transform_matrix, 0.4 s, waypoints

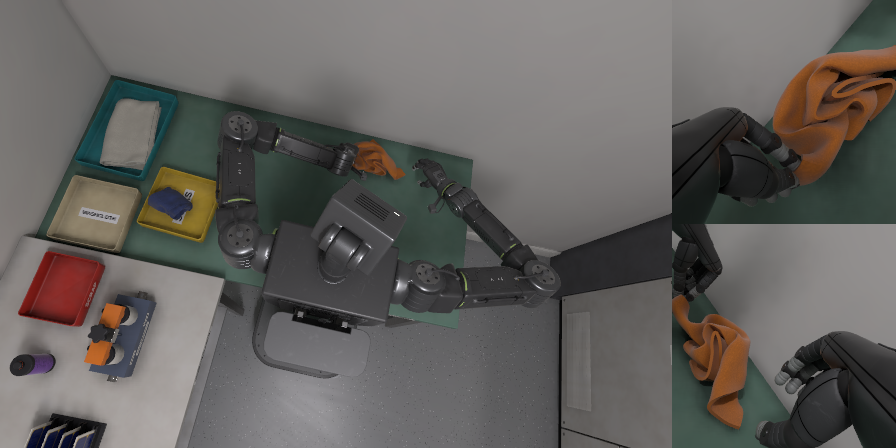R 490 -227 97, 30 31 -90, 73 53 42, 35, tips 13 15 104, 18 63 105, 3 63 105, -11 64 103, -23 65 92. L 494 3 57, 1 0 -100, -98 17 -1, 0, tips 12 -39 104, 21 -45 106, 3 -35 104, -11 -38 102, -23 -40 91. Base. Camera -116 45 1213, 32 -4 -95, 21 -97 11
right matrix: -0.614 0.732 0.295 0.490 0.786 0.533 0.314 -0.227 0.073 0.425 -0.902 0.097; gripper: 0.035; thumb: 0.013 0.015 0.104; index: 0.018 0.063 0.105; middle: 0.003 0.063 0.105; ring: -0.011 0.064 0.103; little: -0.023 0.065 0.092
left matrix: -0.172 -0.985 0.015 0.494 -0.985 0.172 -0.002 0.003 -0.001 -0.015 -1.000 0.057; gripper: 0.000; thumb: 0.012 -0.039 0.104; index: 0.021 -0.045 0.106; middle: 0.003 -0.035 0.104; ring: -0.011 -0.038 0.102; little: -0.023 -0.040 0.091
base: 0.000 0.000 0.000

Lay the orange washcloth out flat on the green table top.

right matrix: -0.615 0.731 0.296 0.490 0.785 0.534 0.313 -0.227 0.071 0.426 -0.902 0.097; gripper: 0.036; index: 0.018 0.062 0.105; middle: 0.004 0.063 0.105; ring: -0.011 0.065 0.103
left matrix: -0.329 -0.913 0.241 0.508 -0.944 0.318 -0.081 0.028 -0.003 -0.255 -0.967 0.215; thumb: 0.016 -0.059 0.095; index: 0.016 -0.031 0.101; middle: 0.004 -0.032 0.102
